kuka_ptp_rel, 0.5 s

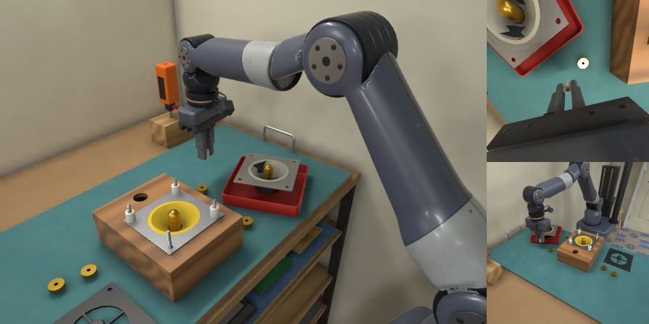R joints 0 50 47 0 84 -14, 650 -1 92, 0 0 -100, -24 97 1, 15. Torso joints 430. Camera 67 421 511, 62 -58 -53, -68 -73 0

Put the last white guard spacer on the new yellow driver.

PTP_REL {A1 -0.02, A2 -0.47, A3 -1.25, A4 -0.06, A5 1.67, A6 -4.74}
GRIP(0.0)
